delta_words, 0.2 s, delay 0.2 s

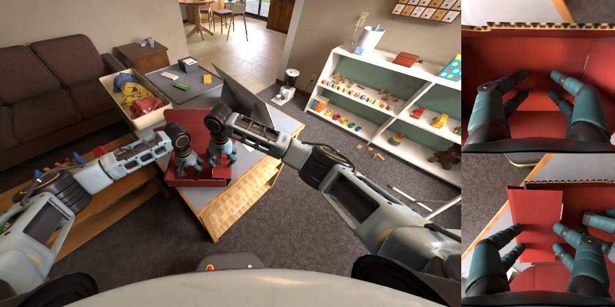R -36 513 355, -1 100 1, -100 -1 1, 45, tips 18 -30 131, 19 31 131, -19 33 131, -19 -30 131. L -173 580 351, 0 100 1, -100 0 0, 33, tips 18 26 130, 19 -23 130, -19 -24 130, -19 25 130. Base. Head -3 53. Camera 1417, 0 79 61, 100 0 0

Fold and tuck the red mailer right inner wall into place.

R away 3 tipright 1 close 1t500500501i500500499m500494501r500499500 L up 1 away 2 tipaway 0 open 4t500501501i500497501m500498501r500501500 B500500500
